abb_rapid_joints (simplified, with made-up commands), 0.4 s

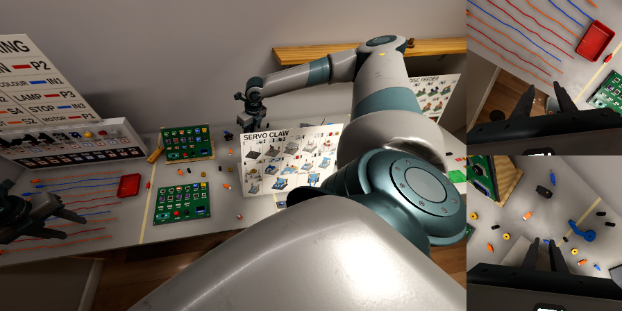R joints 96 64 -117 114 83 -68 -134, 512 -390 118, 1 1 -100, 9 -100 -1, 26. L joints 98 61 -119 118 -97 69 73, 505 354 126, 0 0 -100, 27 -96 0, 50. Torso joints 779. Base. Head -33 54. Camera 117 -40 694, 49 -32 -81, -55 -84 0
T_ROB_R: MoveAbsJ [96.4,64.4,-117.5,114.4,83.0,-68.4,-134.3], v10, fine, tool0;
T_ROB_R: g_MoveTo 25.5;
T_ROB_L: MoveAbsJ [98.2,60.8,-119.0,117.9,-97.3,68.8,73.0], v10, fine, tool0;
T_ROB_L: g_MoveTo 49.9;
Set_torso [778.9];
Set_base [0.0,0.0,0.0];
Set_head [-33.1,54.0];

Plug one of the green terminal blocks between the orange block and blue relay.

T_ROB_R: MoveAbsJ [99.4,81.0,-118.0,113.9,82.9,-72.2,-132.3], v300, fine, tool0;
T_ROB_R: g_MoveTo 27.9;
T_ROB_L: MoveAbsJ [98.4,60.8,-119.1,117.9,-97.2,68.8,72.9], v10, fine, tool0;
Set_base [0.0,-0.1,0.0];
